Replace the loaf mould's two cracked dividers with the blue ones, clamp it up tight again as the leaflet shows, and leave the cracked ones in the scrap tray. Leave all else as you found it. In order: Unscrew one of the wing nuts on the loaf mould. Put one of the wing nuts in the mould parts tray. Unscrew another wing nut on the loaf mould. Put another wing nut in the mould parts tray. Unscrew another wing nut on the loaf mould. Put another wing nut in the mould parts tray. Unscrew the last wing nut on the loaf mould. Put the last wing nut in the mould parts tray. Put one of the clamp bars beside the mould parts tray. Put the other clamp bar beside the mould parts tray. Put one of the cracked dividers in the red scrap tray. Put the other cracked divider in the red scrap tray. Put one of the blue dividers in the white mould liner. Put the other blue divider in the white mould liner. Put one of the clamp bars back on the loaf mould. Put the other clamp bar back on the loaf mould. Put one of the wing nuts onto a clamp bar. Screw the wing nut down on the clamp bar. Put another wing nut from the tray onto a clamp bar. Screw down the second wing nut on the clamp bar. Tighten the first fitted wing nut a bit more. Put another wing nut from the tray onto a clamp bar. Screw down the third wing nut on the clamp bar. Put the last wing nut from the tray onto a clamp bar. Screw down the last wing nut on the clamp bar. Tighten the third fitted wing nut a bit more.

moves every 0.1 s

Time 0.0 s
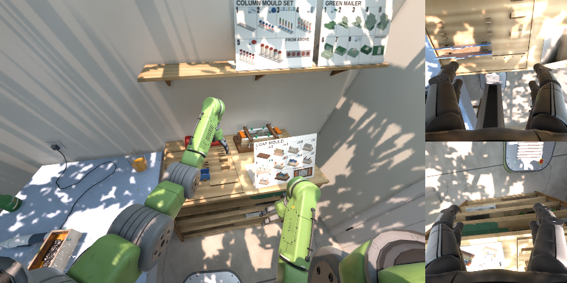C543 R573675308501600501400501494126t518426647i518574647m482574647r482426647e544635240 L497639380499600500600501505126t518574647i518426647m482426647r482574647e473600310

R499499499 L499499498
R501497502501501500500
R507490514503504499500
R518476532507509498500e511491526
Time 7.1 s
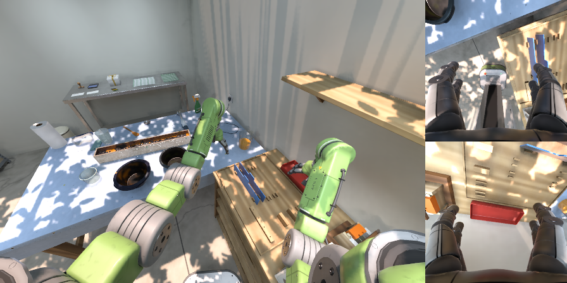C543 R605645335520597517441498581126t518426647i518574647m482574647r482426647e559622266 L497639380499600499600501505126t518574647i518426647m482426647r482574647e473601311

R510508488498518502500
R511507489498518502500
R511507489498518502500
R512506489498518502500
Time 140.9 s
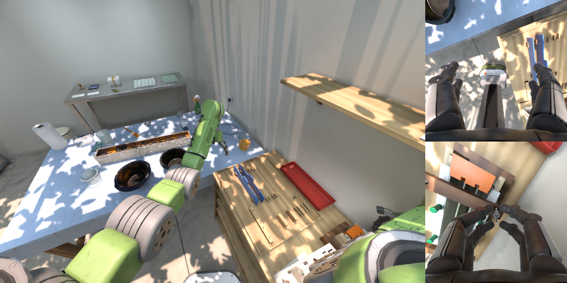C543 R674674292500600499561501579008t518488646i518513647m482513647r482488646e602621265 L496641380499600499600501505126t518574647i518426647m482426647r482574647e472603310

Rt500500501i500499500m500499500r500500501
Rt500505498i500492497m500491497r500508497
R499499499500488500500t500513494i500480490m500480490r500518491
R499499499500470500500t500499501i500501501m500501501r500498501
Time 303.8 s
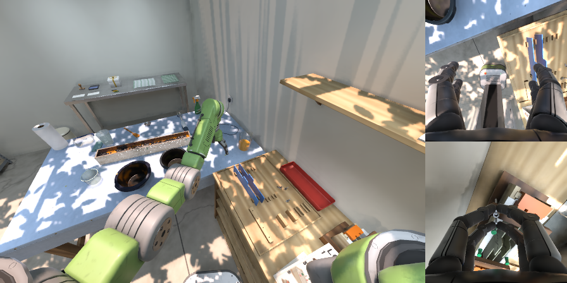C543 R694674247500600500439500421000t519493645i518508645m482507645r482492645e616604245 L496640380499600499600501505126t518574647i518426647m482426647r482574647e472602311

Ri500491496m500491496r500509496
hold
hold
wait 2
R499497499
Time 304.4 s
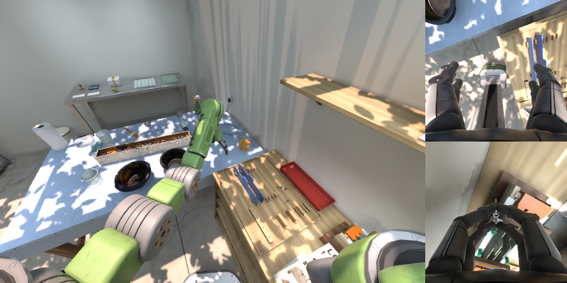C543 R694674247500600500439500421000t519493645i518508645m482507645r482492645e616604245 L496640380499600499600501505126t518574647i518426647m482426647r482574647e472602311

hold
R498497498
hold
hold
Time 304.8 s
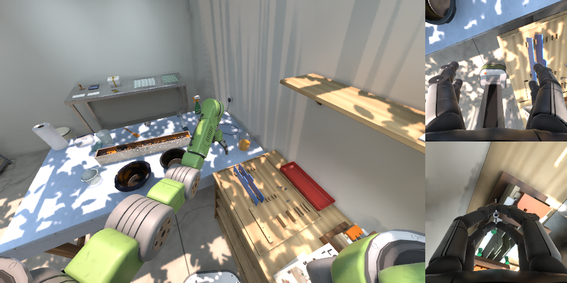C543 R694673247500600500439500421000t519493645i518508645m482507645r482492645e616604245 L496640380499600499600501505126t518574647i518426647m482426647r482574647e472602311

hold
R499497499
R499494499
R499492499
R498491500
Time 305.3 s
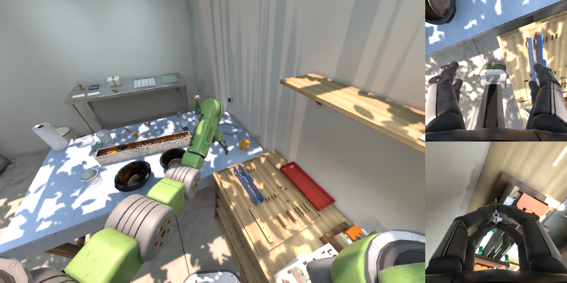C543 R694672247500600500439500421000t519493645i518508645m482507645r482492645e616604245 L496640380499600499600501505126t518574647i518426647m482426647r482574647e472602311

R498490500
R497490499500499500500
R488493500500498500500
R478495503500497500500
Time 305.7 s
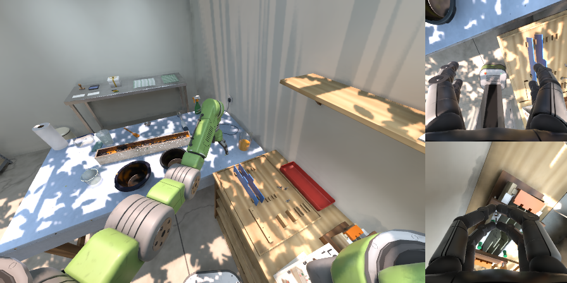C543 R692668248501600500440501420000t519493645i518508645m482507645r482492645e614604245 L496640380499600499600501505126t518574647i518426647m482426647r482574647e472602311

R466497508500495501500
R458497512500494501500
R456498516500493501500
R458499520500492501500
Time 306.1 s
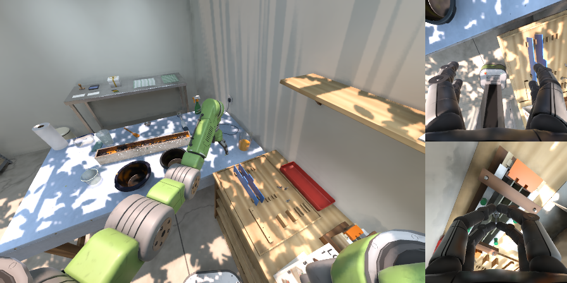C543 R676667254501600500448501415000t519493645i518508645m482507645r482492645e600613247 L496640380499600499600501505126t518574647i518426647m482426647r482574647e472602311

R462499524501492501500
R465499527501492501500
R466499531500492501500
R466500534500492501500
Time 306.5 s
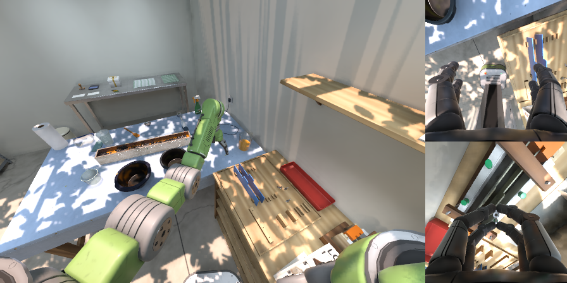C543 R661667266501600500458501409000t519493645i518508645m482507645r482492645e587618251 L496640380499600499600501505126t518574647i518426647m482426647r482574647e472602311

R466500535500492501500
R467499535500491501500t500506497
R468498534500491501500
R468499534500492501500
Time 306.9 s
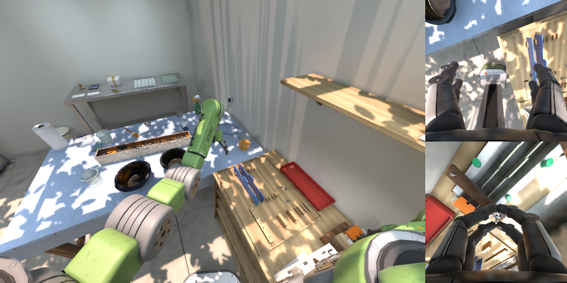C543 R648667280501600500469500405000t519493645i518508645m482507645r482492645e577620254 L496640380499600499600501505126t518574647i518426647m482426647r482574647e473602311

R468500534501492501500
R468500534501491501500
R468501534501491501500
R468504534500491501500
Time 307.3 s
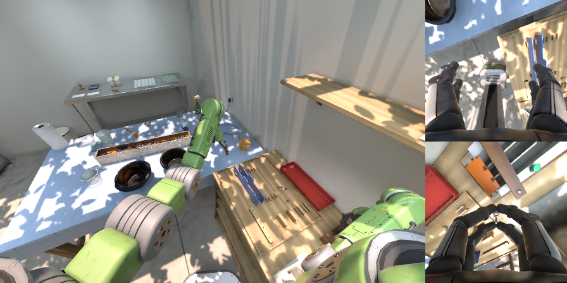C543 R635668295500600500481501402000t519493645i518508645m482507645r482492645e570621257 L496640380499600499600501505126t518574647i518426647m482426647r482574647e473602311

R469505534500491501500
R470505534501491500500
R471506534501492500500
R470507534501491501500
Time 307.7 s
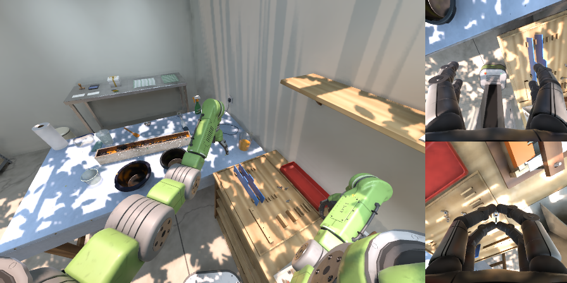C543 R623670310500600500494500400000t519493645i518508645m482507645r482492645e565623260 L497640380499600499600501505126t518574647i518426647m482426647r482574647e473602311

R470507535501491501500
R470507535501491500500
R471507535500491500500
R471507535500491500500
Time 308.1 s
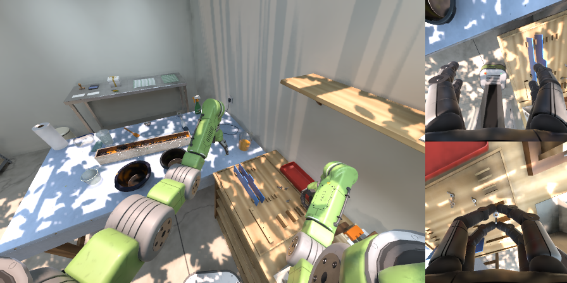C543 R611674325500600500507500400000t519493645i518508645m482507645r482492645e563625265 L497640380499600499600501505126t518574647i518426647m482426647r482574647e473602311

R471508535501492500500
R471508535501492500500
R470507536501492500500
R469507538501492500500
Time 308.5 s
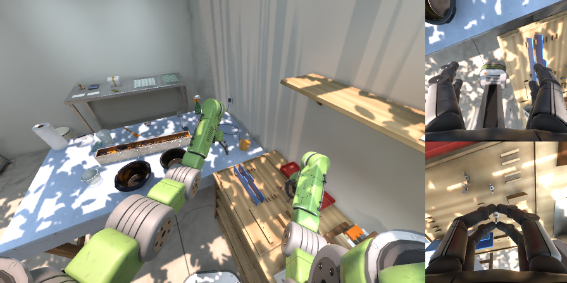C543 R599678341500600500519499402000t519493645i518508645m482507645r482492645e562626272 L497640380499600500600501505126t518574647i518426647m482426647r482574647e473602311

R468509539501492501500
R469510539501492500500
R472512537502492500500
R474514533502493500500
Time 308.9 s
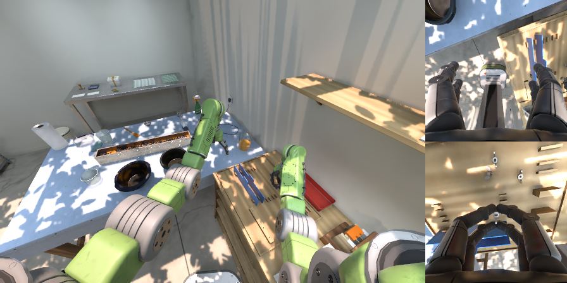C543 R586683357500600500530500405000t519493645i518508645m482507645r482492645e560625283 L497640380499600500600501505126t518574647i518426647m482426647r482574647e473602310

R478518526501493500500
R483521520501493500500
R489523513501495500500
R494523506502496500500
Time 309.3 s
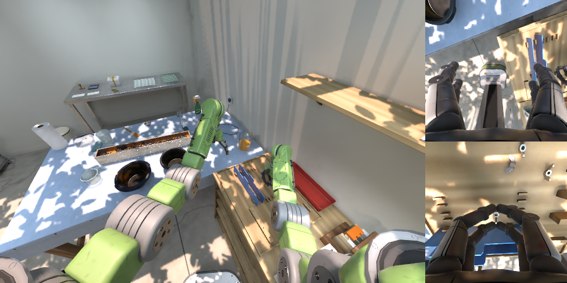C543 R580692365500600499539499408000t519493645i518508645m482507645r482492645e559625290 L497640380499600500600501505126t518574647i518426647m482426647r482574647e473602310

R498521501
R499519499
R499516498
R500514498
